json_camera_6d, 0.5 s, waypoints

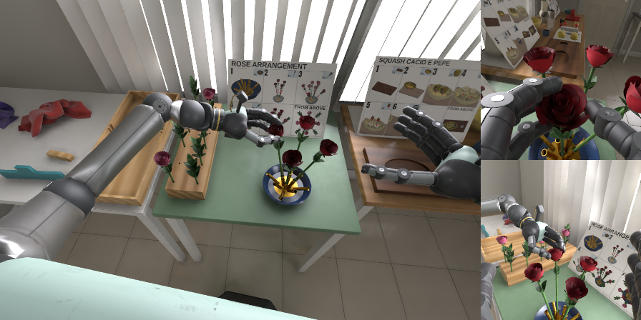R 288 -31 437, -73 -50 47, 67 -67 32, 126, tips 0 -75 145, 23 74 147, 0 74 147, -23 74 147. L 94 -84 643, 96 14 22, 3 78 -62, 43, tips 0 32 145, 23 -8 147, 0 -29 146, -23 -14 146. Base. Camera 739, 0 -60 -80
{"right": {"position": [0.288, -0.031, 0.437], "rotation": [-0.148, -0.548, -0.823, 0.669, -0.668, 0.324], "gripper": 0.126, "thumb": [0.000, -0.075, 0.145], "index": [0.023, 0.074, 0.147], "middle": [0.000, 0.074, 0.147], "ring": [-0.023, 0.074, 0.147]}, "left": {"position": [0.094, -0.084, 0.643], "rotation": [0.263, -0.606, -0.751, 0.026, 0.782, -0.622], "gripper": 0.043, "thumb": [0.000, 0.032, 0.145], "index": [0.023, -0.008, 0.147], "middle": [0.000, -0.029, 0.146], "ring": [-0.023, -0.014, 0.146]}, "base": [0.000, 0.000, 0.000]}

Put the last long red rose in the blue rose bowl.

{"right": {"position": [0.288, -0.031, 0.437], "rotation": [-0.149, -0.547, -0.824, 0.669, -0.669, 0.323], "gripper": 0.126, "thumb": [0.000, -0.075, 0.145], "index": [0.023, 0.074, 0.147], "middle": [0.000, 0.074, 0.147], "ring": [-0.023, 0.074, 0.147]}, "left": {"position": [0.093, -0.084, 0.643], "rotation": [0.268, -0.605, -0.750, 0.026, 0.782, -0.622], "gripper": 0.047, "thumb": [0.000, 0.035, 0.145], "index": [0.023, -0.010, 0.147], "middle": [0.000, -0.030, 0.147], "ring": [-0.023, -0.016, 0.146]}, "base": [0.000, 0.000, 0.000]}
